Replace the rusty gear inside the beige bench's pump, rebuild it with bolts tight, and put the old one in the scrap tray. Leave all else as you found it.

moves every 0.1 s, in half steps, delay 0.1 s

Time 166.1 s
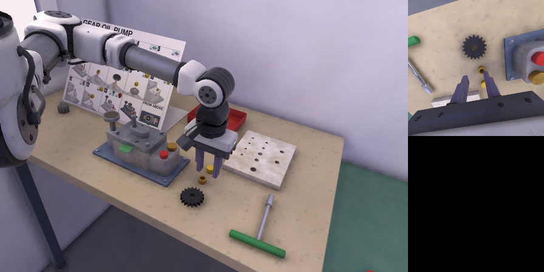C535 R513615377503600507411500546034e427547406

R565480441533500482500
R563482442533500482494
R563484442535500481500
R562490440536500482492e638496473
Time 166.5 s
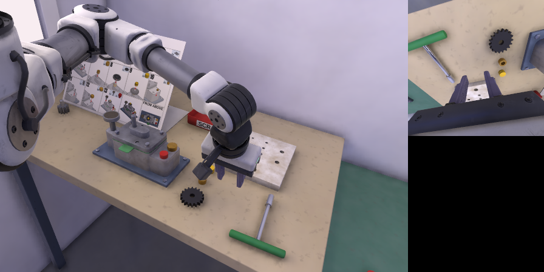C535 R526611366515594530411500546037e448543406

R556510439533496484500
R548530442528494488500e638508449
R539538452521492489500e622480446
R529538463516494492500e598480446
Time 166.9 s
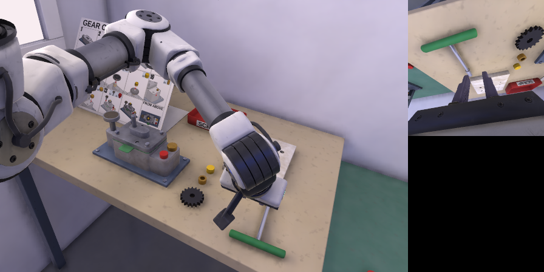C535 R537612354524583550410500543029e476543399

R519530474510494494500e566490459
R513518483505496497500
R505508492e518496487
hold
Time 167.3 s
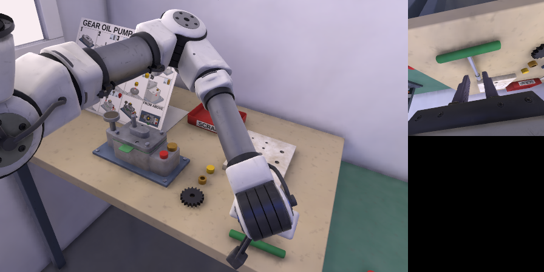C535 R542618348525577559408500540029e492540390

R500500500
hold
R500500500500500500503
R500502500
R501502502
